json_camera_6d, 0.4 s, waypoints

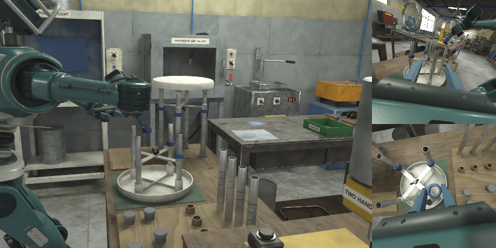R -148 11 1244, 47 79 40, 37 23 -90, 35. L -331 -37 1553, 68 20 -70, -73 16 -67, 56. Base. Camera 607, 2 -97 -25
{"right": {"position": [-0.148, 0.011, 1.244], "rotation": [0.800, -0.572, 0.182, 0.372, 0.234, -0.898], "gripper": 0.035}, "left": {"position": [-0.331, -0.037, 1.553], "rotation": [0.021, -0.968, -0.250, -0.730, 0.156, -0.666], "gripper": 0.056}, "base": [0.000, 0.000, 0.000]}

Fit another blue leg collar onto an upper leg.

{"right": {"position": [-0.212, -0.029, 1.372], "rotation": [0.714, -0.616, 0.331, 0.562, 0.223, -0.797], "gripper": 0.001}, "left": {"position": [-0.331, -0.037, 1.552], "rotation": [0.021, -0.968, -0.250, -0.730, 0.156, -0.666], "gripper": 0.056}, "base": [0.000, 0.000, 0.000]}
